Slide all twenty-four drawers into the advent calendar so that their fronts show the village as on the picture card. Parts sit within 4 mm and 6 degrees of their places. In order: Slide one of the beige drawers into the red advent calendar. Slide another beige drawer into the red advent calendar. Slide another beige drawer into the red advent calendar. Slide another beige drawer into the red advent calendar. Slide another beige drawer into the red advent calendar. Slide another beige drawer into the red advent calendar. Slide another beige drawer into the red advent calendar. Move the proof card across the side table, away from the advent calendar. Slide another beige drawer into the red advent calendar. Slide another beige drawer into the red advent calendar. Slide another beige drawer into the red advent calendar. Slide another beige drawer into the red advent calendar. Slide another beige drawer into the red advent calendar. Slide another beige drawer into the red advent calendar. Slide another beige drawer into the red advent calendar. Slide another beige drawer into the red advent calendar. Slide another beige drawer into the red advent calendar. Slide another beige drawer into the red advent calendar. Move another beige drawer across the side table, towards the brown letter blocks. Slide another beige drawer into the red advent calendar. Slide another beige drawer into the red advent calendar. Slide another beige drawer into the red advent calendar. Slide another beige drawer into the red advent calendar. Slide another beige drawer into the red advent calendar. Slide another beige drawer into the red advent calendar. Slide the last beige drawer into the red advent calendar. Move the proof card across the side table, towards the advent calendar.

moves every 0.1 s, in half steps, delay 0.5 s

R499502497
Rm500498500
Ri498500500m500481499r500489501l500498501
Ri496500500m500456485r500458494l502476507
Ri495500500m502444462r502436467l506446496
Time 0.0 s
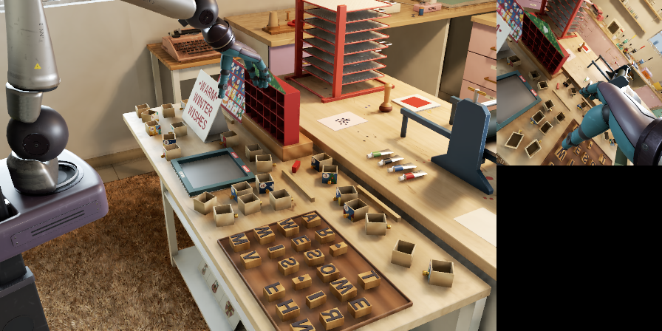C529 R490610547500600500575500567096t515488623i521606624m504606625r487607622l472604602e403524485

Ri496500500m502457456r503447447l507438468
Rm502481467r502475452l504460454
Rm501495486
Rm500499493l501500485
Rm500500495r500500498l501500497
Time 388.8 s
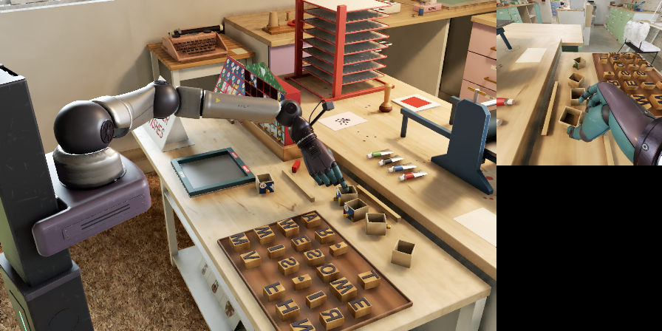C529 R557680549556583507512500401037t515511624i515583625m506543574r490540566l478539560e436628567

R503532499
R502534501
R499532502500500500500
R497530501
R496526500
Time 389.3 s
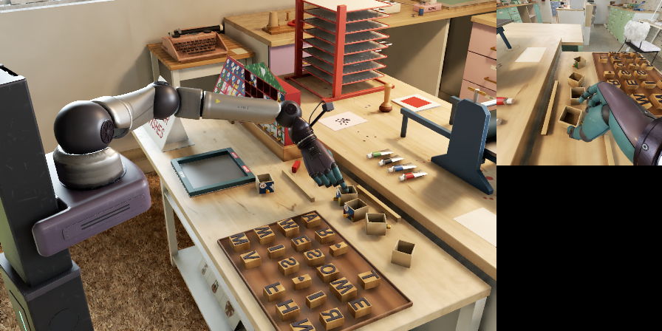C529 R557681549556583507512500401037t515511624i515583625m506543574r490540566l478539560e436628567

R496522498
R498514499500500500500
hold
hold
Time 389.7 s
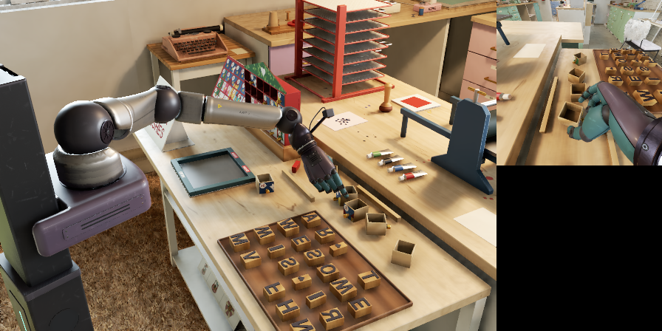C529 R558687550555583507512500401037t515511624i515583625m507543574r490540566l478539560e437631566

hold
Rt500505500i500495500
hold
Ri500495500
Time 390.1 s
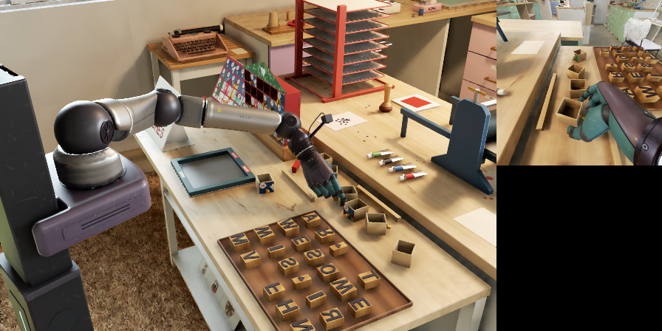C529 R557690550555583507512500401037t515511624i515583625m507543574r490540566l478539560e437633566

Rt500504500i500495500
Rt500504500i500495500
hold
Rt500504500i500499500
Rt501503500i501497500
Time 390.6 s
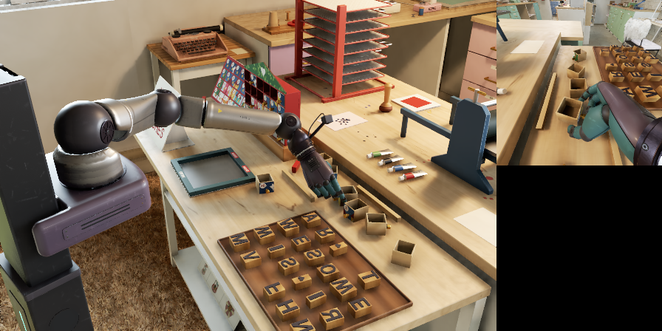C529 R557690550555583507512500401031t515515624i515578625m506543574r490540566l478539560e437633566

Rt501507499i501492499m500500497r500500498l500500498
Rt501510498i501488498r500500497l501500497
Rm500500497
Rt501512498i501488498m500500497r500500497l501501497
Rm500500497r500500497
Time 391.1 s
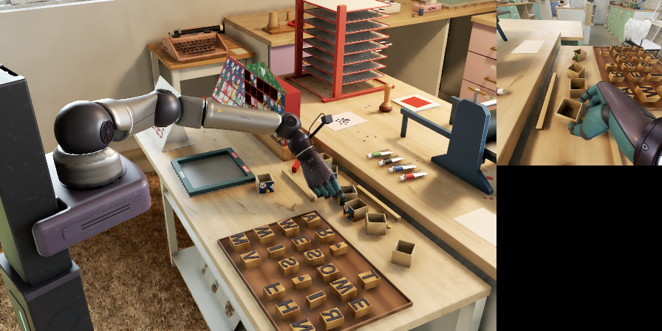C529 R557690550555583507512500401026t515518625i515575625m507543574r490540566l478539560e437633566

Rm500500497l500500498
Rm500500497r500500497l500500498
hold
Rt500512498m500500497r500500497l500501498
R499494497
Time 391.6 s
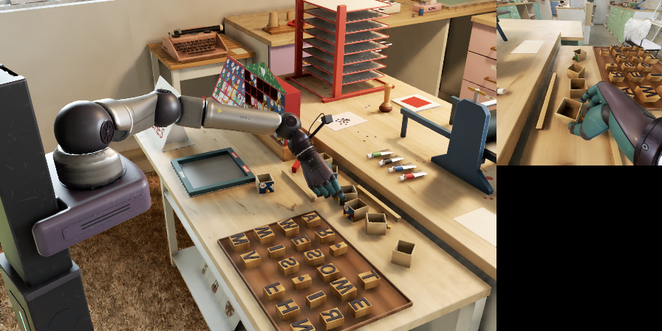C529 R557690550555583507512500401024t515519624i515573625m507543569r490540561l479540555e437633566

R501482498m500500497r500501498l500501498
R499468497
R496454498
R485444503500498500500t501512498m500501499r499501499l500501499e477464515
R469438513500496500500
R449440526500494500500
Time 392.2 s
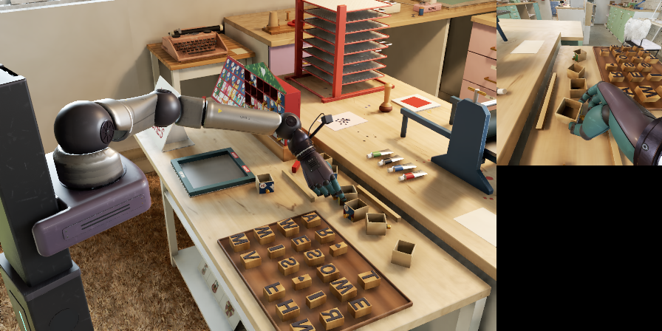C529 R557689550555583507512500401024t514519624i515573625m507544565r491540558l479541553e436632566

R430446536500492500500m500501500r500502499
R419454544500492500500
R415462549501492498500
R415464553501492498500e408476509
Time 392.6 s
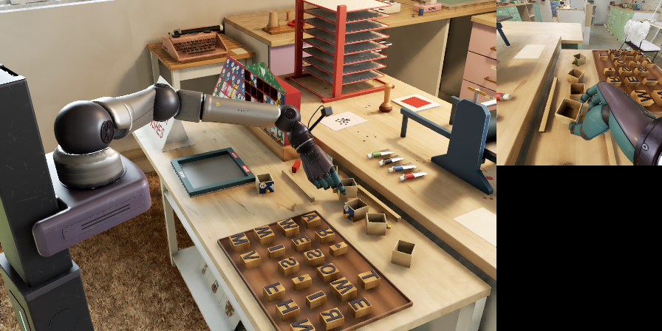C529 R556682550555583507513500401024t514519624i515573625m507544563r490541557l478542551e433628568

R413466557500490500500
R412464558500490500500
R412464558500492500500
R413464561500492500500
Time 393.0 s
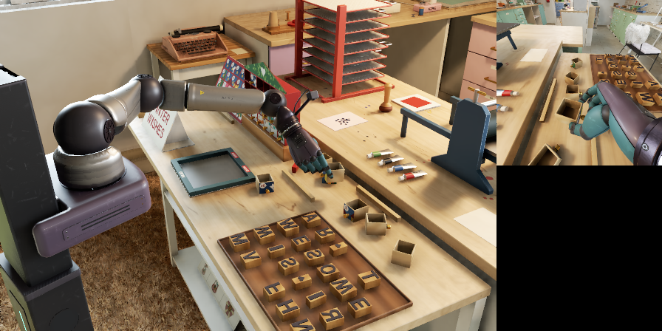C529 R544672557555583510517500401025t514519624i515573625m507545563r490543556l478542551e419622571

R414466564500492500500e423480488
R420464569500490500500
R429460574500490500500
R435462579501490498500
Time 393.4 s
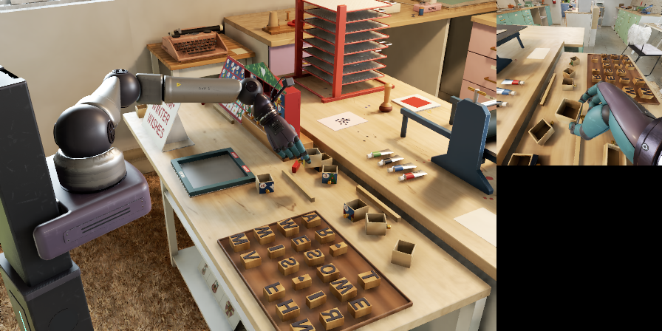C529 R529666567555583513523500403025t514519624i515573625m507545563r490543556l478542551e404619572

R440462582501490498500
R443464585501490498500e472482493
R444464588500490500500
R448466588500490500500
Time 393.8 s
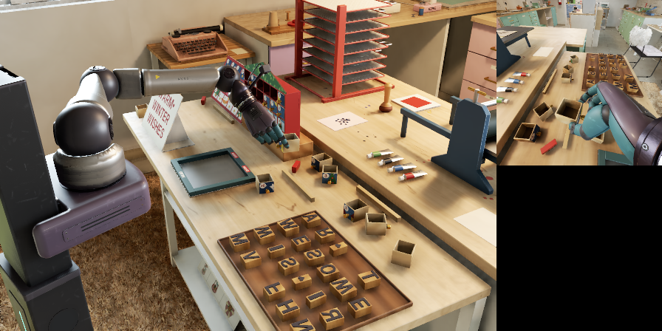C529 R515660579554582516528500404025t514519624i515573625m507545563r490543556l478542551e392617570

R456464587500490500500
R463468582500490500500
R471474579500490500500e517482506
R483478572503492499500
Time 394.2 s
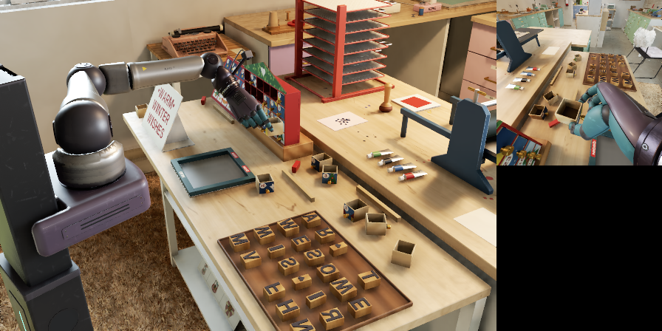C529 R505653594554582519533500406025t514519624i515573625m507545563r490543556l478542551e387614569

R500482565503494499500
R514486552
R527494539500496500500
R531498527
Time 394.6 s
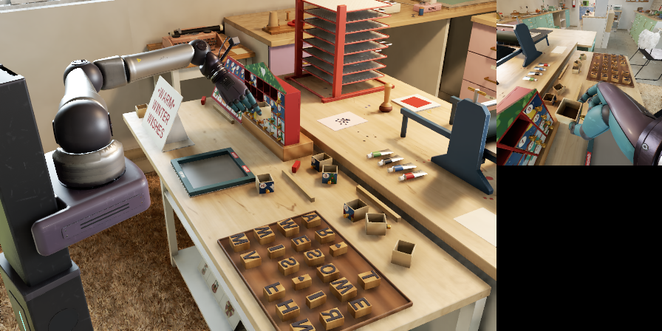C529 R498647609553582522538499408025t514519624i515573625m507545563r490543556l478542551e388612569

R531500518
R523500512
hold
hold
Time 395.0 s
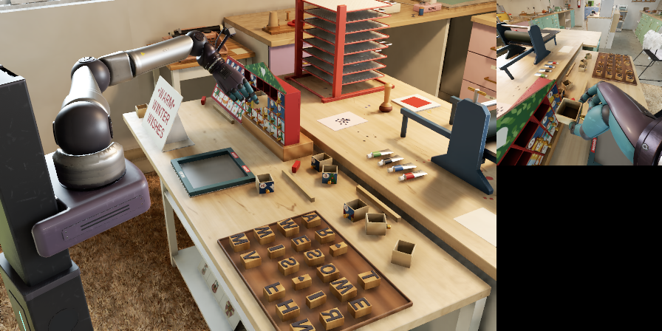C529 R498644620553582524541500409025t514519624i515573625m507545563r490543556l478542551e395611571

hold
hold
R503500499503498499500
R504500502504496497500
